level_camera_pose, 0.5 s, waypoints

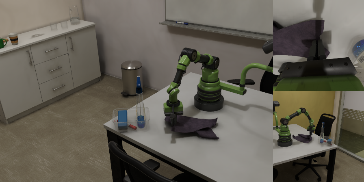R 142 891 1365, 1 100 0, -100 1 -6, 3. Camera 960, -3 46 89, 100 6 0
R536723591501600500400501494003

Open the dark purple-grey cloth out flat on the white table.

R522733586500600500406500534003
